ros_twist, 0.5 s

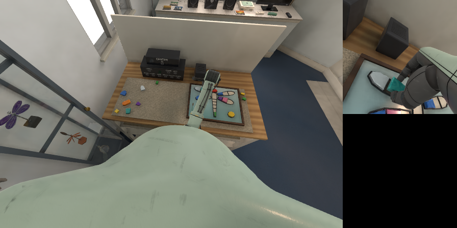R 711 -177 58, 0 0 -100, 96 -29 0, 13, tips 20 34 148, 20 80 150, 8 54 76, -13 52 67. Camera 94 8 746, 47 5 -88, 12 -99 0

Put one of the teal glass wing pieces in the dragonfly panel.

twist: {linear: {x: 0.002, y: -0.001, z: -0.024}, angular: {x: 0.00, y: 0.00, z: -0.01}}
gripper: {position: 0.000}
thumb: {thumb_x: 0.000, thumb_y: 0.000, thumb_z: 0.000}
index: {index_x: 0.000, index_y: 0.000, index_z: 0.000}
middle: {middle_x: 0.000, middle_y: 0.000, middle_z: 0.000}
ring: {ring_x: 0.000, ring_y: 0.000, ring_z: 0.000}
